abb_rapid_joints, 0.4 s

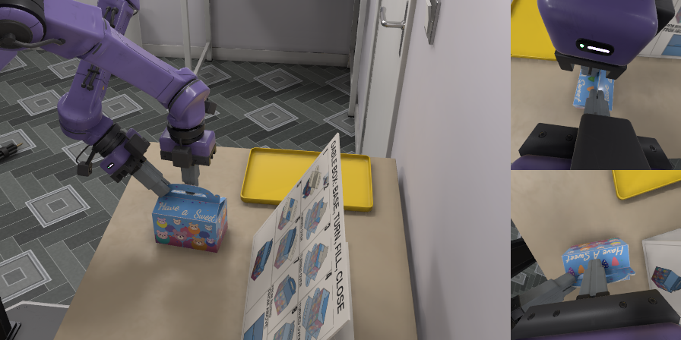R joints 113 -6 33 78 -25 -51 158, 523 -9 117, 0 4 -100, 99 -10 0, 0. L joints 103 0 46 111 16 77 -72, 467 -21 114, 70 -7 -71, -11 -99 -1, 1. Torso joints 841. Base. Camera 761 -916 837, -10 80 -59, 99 12 0
T_ROB_R: MoveAbsJ [112.6,-6.1,32.6,77.7,-24.9,-51.1,157.8], vmax, fine, tool0;
T_ROB_R: g_MoveTo 0.0;
T_ROB_L: MoveAbsJ [102.8,0.4,46.0,110.6,15.9,77.3,-71.8], vmax, fine, tool0;
T_ROB_L: g_MoveTo 0.9;
Set_torso [840.6];
Set_base [0.0,0.0,0.0];

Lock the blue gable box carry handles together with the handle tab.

T_ROB_R: MoveAbsJ [113.3,-5.9,32.8,78.0,-24.5,-51.5,157.8], vmax, fine, tool0;
T_ROB_R: g_MoveTo 0.4;
T_ROB_L: g_MoveTo 0.0;
Set_base [-0.2,0.0,0.0];
